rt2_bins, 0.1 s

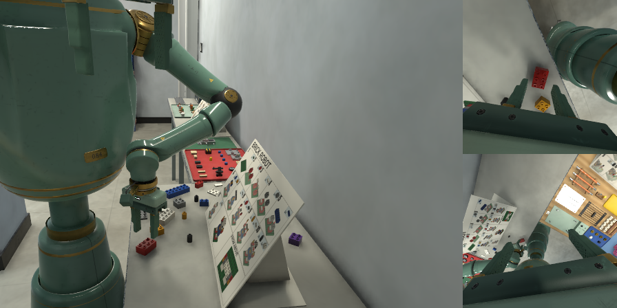R 451 -147 528, 0 0 -100, 0 -100 0, 110. L 208 84 61, 0 0 -100, -99 -12 0, 48. Base. Camera 797 -432 567, -51 79 -34, 83 55 6

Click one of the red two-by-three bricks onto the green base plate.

0 128 128 128 128 128 128 0 128 128 125 128 128 128 144 128 128 128
